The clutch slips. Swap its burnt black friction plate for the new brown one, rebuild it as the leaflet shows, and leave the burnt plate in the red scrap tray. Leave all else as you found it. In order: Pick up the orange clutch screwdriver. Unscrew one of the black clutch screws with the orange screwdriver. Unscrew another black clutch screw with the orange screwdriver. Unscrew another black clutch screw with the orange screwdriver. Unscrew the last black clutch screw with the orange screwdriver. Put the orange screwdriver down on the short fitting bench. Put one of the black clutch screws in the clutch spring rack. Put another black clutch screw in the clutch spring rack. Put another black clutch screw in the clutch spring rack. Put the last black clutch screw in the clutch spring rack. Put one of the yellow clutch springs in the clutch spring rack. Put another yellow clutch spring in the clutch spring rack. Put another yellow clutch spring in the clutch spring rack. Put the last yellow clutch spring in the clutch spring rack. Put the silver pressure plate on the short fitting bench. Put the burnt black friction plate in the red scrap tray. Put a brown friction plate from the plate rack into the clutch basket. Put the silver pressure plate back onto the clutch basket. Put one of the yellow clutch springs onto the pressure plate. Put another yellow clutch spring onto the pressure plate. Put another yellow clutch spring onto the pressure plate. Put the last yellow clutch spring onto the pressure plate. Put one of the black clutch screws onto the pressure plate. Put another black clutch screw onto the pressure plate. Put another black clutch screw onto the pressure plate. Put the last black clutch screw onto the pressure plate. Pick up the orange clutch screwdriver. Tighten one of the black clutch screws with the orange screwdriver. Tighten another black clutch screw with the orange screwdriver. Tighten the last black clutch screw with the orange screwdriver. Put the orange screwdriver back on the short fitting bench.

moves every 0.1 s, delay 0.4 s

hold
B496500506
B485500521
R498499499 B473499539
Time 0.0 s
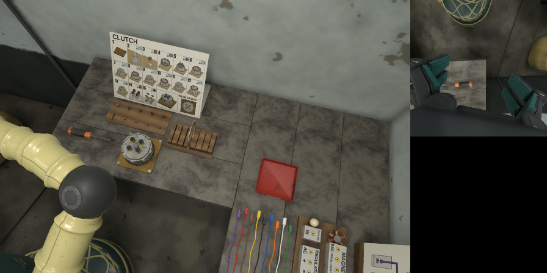C567 R329710334500600500417500556112e436647279

R496499498 B465498550
R497500499 B466498548
B473499537
B485500518
hold
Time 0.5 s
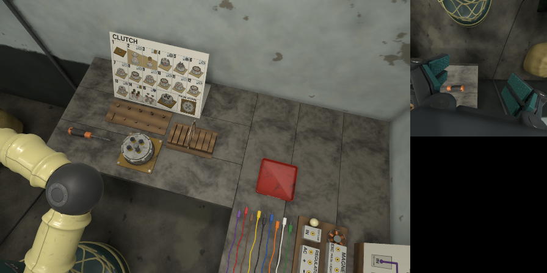C567 R313709327500600500413500549112e427647281

R502500502
R501500501
hold
hold
hold
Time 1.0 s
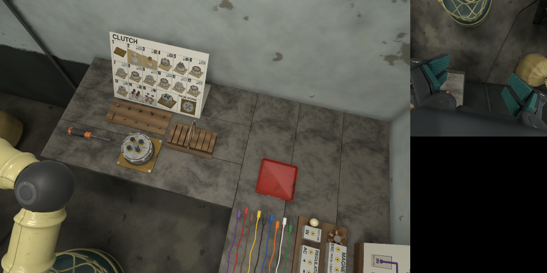C567 R297710318500600500409500541112e412646283

hold
hold
hold
R500501502
R500504505502501500500
R501507509503502500500
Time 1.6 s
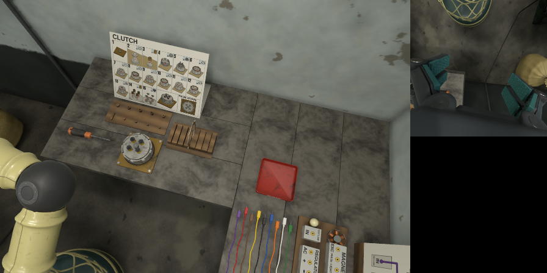C567 R297710318500600500409500541112e412647282

R502509513504503501500
R503511518506504501500
R504514522508505501500
R505517525509505501500
R505518529510505502500e503500499
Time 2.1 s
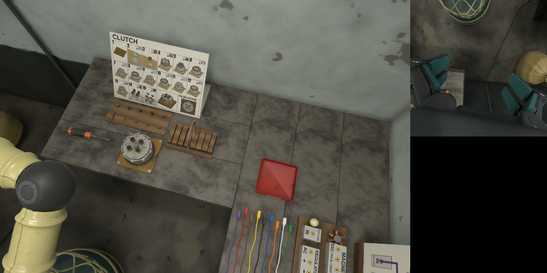C567 R297712321500600503410499543112e412647283

R507520533511505503500e503500499
R508520535513505503500e504501499
R509520537514504503500e504502499
R509519540515503504500e504501499
R509517541516502504500e504501499
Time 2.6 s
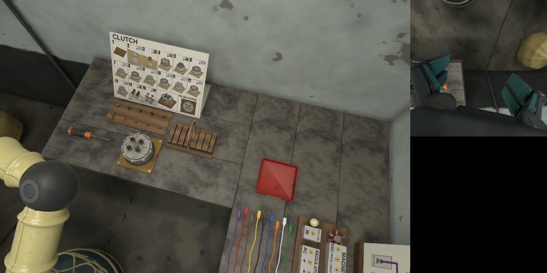C567 R300720335498598518414489550112e413648283

R508514542517500505500e504501499
R505511542518497506500e504500498
R502506542518494507500e503499498
R498501539518491507500e503498498
R494496535518488507500e502498498
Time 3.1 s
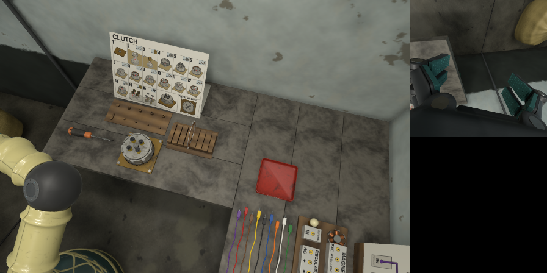C567 R304730354494591540418473551112e414649283

R490492530518486506500e502498498
R488490525516483506500e501497498
R486489519515481505500e501496497
R487490513514479503500e502498498
R487493506512477501500e502499498
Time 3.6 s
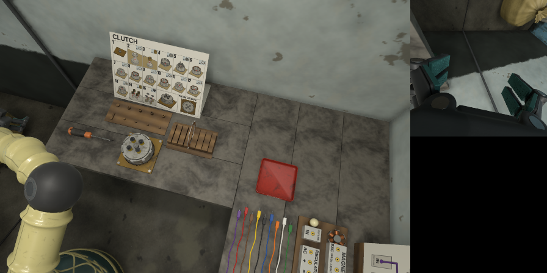C567 R303732377475571566418448524112e415649283

R489496501511476499500e502498498
R491499495510475497500e501497498
R495502491509475495500e501496497
R500506488507475493500e499495497
R505509486505475490500e498494497
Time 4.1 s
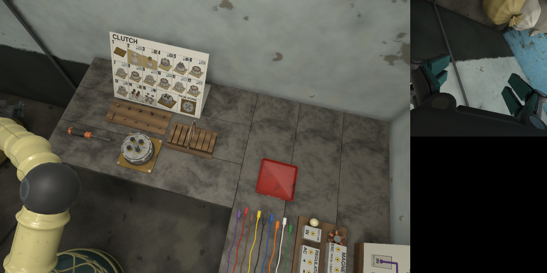C567 R296728384446552566420444479112e414646281

R509509486505476488500e497493497
R515514486504477485500e496492496
R519515487503479484500e494492497
R524516488502480483500e494492497
R530516489501481482500e494491497
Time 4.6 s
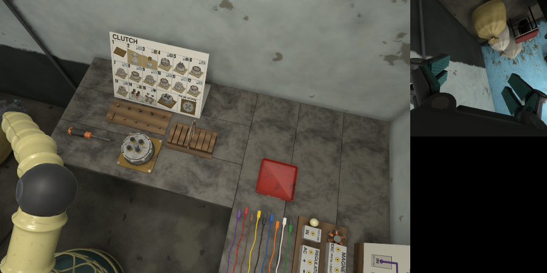C567 R296731379427553544433459438112e414644280

R535516491500483481500e494491496
R537515493499485480500e493492497
R540514494499487480500e493493497
R542512496499489480500e493492497
R543509497498490480500e493493497
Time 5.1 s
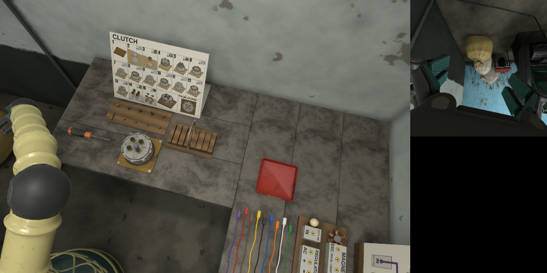C567 R307738373433571522450479416112e413640278

R542506499498492481500e493493498
R541505499498493482500e494494498
R539502500498494483500e494494498
R536500501498495484500e494495498
R532498501499496486500e495495499
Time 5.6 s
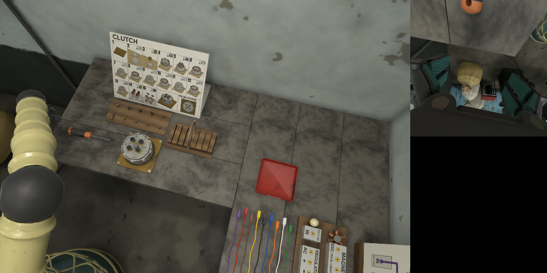C567 R331746370461592507468493406112e411637276

R528498501499497488500e496496499
R524497501499498490500e496497499
R519497501499499491500e496497499
R514497501499499493500e497497499
R509498500499499496500e498498499
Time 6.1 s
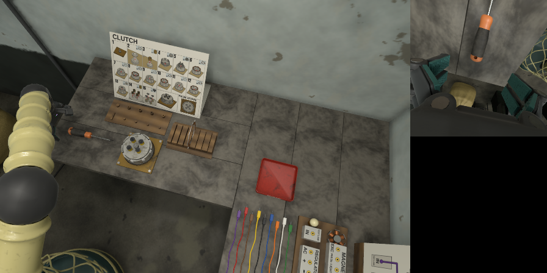C567 R351747370488599502476499403112e409635275

R505499500e498499499
R501499500500500499500e499499500
hold
hold
R500501500
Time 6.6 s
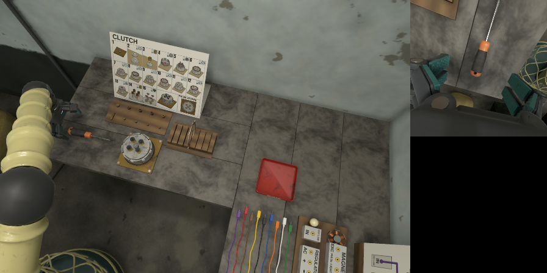C567 R359746370499600500478500402112e408634275

hold
R500501500500500500460
R500514498500500500460
R499531497500500500460
R499540498500500500460
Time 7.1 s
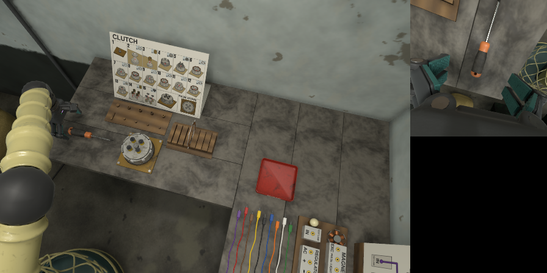C567 R359745370500600500478500403112e408633275

R500538500501500500479
R500524500
R500508500
hold
R500500499500500500460
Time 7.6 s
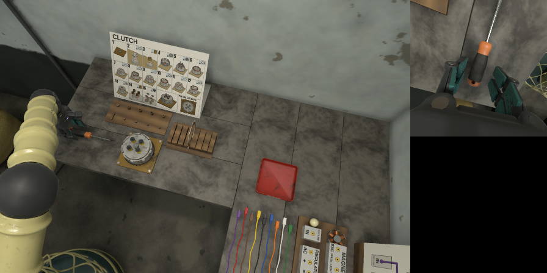C567 R359759370500600500478500403048e407637278

R500500499500500500460
R500500500500500500464
hold
hold
hold
